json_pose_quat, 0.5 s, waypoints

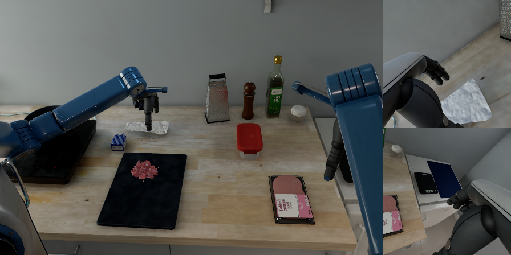R 832 -291 348, 0 0 -100, 100 0 0, 136, tips 21 -15 175, 30 148 177, 6 149 178, -18 150 173, -40 147 146. L 798 532 73, 0 -1 -100, -69 -72 1, 114, tips 21 1 177, 34 -134 178, 8 -134 178, -14 -58 94, -31 -55 85. Camera 151 -539 916, 51 63 -59, 76 -65 -4
{"right": {"position": [0.832, -0.291, 0.348], "rotation": [0.000, 0.707, 0.707, -0.001], "gripper": 0.136, "thumb": [0.021, -0.015, 0.175], "index": [0.030, 0.148, 0.177], "middle": [0.006, 0.149, 0.178], "ring": [-0.018, 0.150, 0.173], "little": [-0.040, 0.147, 0.146]}, "left": {"position": [0.798, 0.532, 0.073], "rotation": [0.005, 0.928, -0.374, 0.001], "gripper": 0.114, "thumb": [0.021, 0.001, 0.177], "index": [0.034, -0.134, 0.178], "middle": [0.008, -0.134, 0.178], "ring": [-0.014, -0.058, 0.094], "little": [-0.031, -0.055, 0.085]}}

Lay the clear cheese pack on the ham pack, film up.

{"right": {"position": [0.832, -0.292, 0.348]}, "left": {"position": [0.790, 0.519, 0.031], "rotation": [0.001, 0.924, -0.382, 0.001], "thumb": [0.021, 0.000, 0.177], "middle": [0.008, -0.133, 0.178], "ring": [-0.014, -0.057, 0.094], "little": [-0.030, -0.055, 0.085]}}
